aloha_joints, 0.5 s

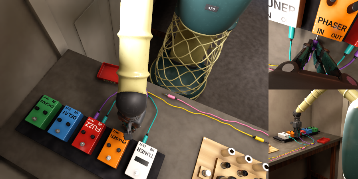R joints 131 4 14 88 -18 -46 22, 837 -143 925, 0 0 -100, -5 -100 0, 13. Torso joints 605. Camera 1002 -72 1575, -42 -17 -89, -39 92 1
[2.284, 0.075, 0.239, 1.532, -0.318, -0.801, 0.375, 0.12, 0.605]

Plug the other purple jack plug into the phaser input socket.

[2.274, 0.075, 0.240, 1.515, -0.317, -0.811, 0.370, 0.00, 0.605]
